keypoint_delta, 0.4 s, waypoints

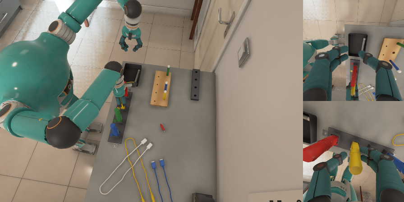R -137 833 447, 0 100 0, 22 0 -97, 31, tips 0 -25 145, 12 23 147, -12 23 147. L -98 753 705, -13 99 2, 98 13 -15, 24, tips 0 21 145, 12 -20 146, -12 -20 147. Base. Camera 948, 1 89 47, 100 -2 0

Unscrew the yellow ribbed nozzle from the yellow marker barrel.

R500500500502500493498500508t500504500i500495500m500495500 L500500500t500500500i500501500m500500500 B500500500
